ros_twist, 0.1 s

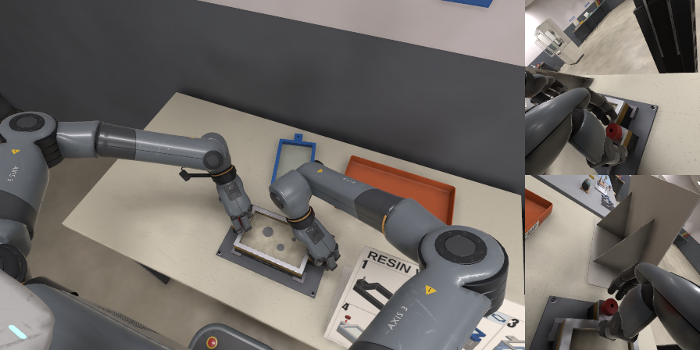R 442 -173 945, 0 0 -100, -44 -90 0, 47, tips 17 15 123, 26 78 124, 6 78 125, -13 40 66. L 445 67 943, 1 0 -100, 58 81 0, 46, tips 16 -15 123, 26 -78 124, 6 -78 124, -13 -40 66. Base. Camera 156 -164 1699, 50 24 -83, 39 -92 -3

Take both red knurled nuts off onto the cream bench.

right_twist: {linear: {x: -0.009, y: 0.001, z: -0.003}, angular: {x: -0.01, y: -0.01, z: -2.18}}
right_gripper: {position: 0.047}
right_thumb: {thumb_x: 0.000, thumb_y: 0.000, thumb_z: 0.000}
right_index: {index_x: 0.000, index_y: 0.000, index_z: 0.000}
right_middle: {middle_x: 0.000, middle_y: 0.000, middle_z: 0.000}
right_ring: {ring_x: 0.000, ring_y: 0.000, ring_z: 0.000}
left_twist: {linear: {x: -0.001, y: 0.005, z: -0.003}, angular: {x: 0.06, y: -0.01, z: -2.14}}
left_gripper: {position: 0.046}
left_thumb: {thumb_x: 0.000, thumb_y: 0.000, thumb_z: 0.000}
left_index: {index_x: 0.000, index_y: 0.000, index_z: 0.000}
left_middle: {middle_x: 0.000, middle_y: 0.000, middle_z: 0.000}
left_ring: {ring_x: 0.000, ring_y: 0.000, ring_z: 0.000}
cmd_vel: {linear: {x: 0.000, y: 0.000}, angular: {z: 0.00}}
